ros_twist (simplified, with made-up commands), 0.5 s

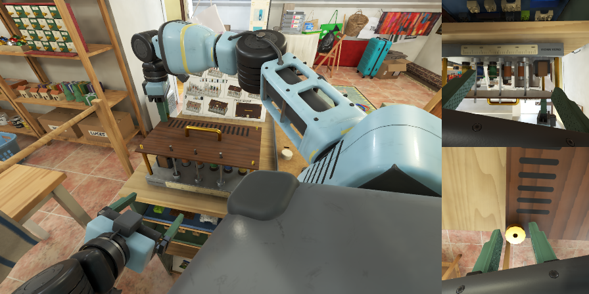R 633 -413 1007, 0 0 -100, -63 78 0, 39. L 411 -170 954, 33 -83 -45, 94 26 20, 110. Base. Head -55 40. Camera 161 -70 1325, 44 -63 -64, -82 -57 0

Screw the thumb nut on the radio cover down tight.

right_twist: {linear: {x: 0.000, y: 0.000, z: 0.000}, angular: {x: 0.00, y: 0.00, z: 0.00}}
right_gripper: {position: 0.030}
left_twist: {linear: {x: 0.000, y: 0.000, z: 0.000}, angular: {x: 0.00, y: 0.00, z: 0.00}}
left_gripper: {position: 0.110}
cmd_vel: {linear: {x: 0.000, y: 0.000}, angular: {z: 0.000}}
head: {pan: 0.00, tilt: 0.00}
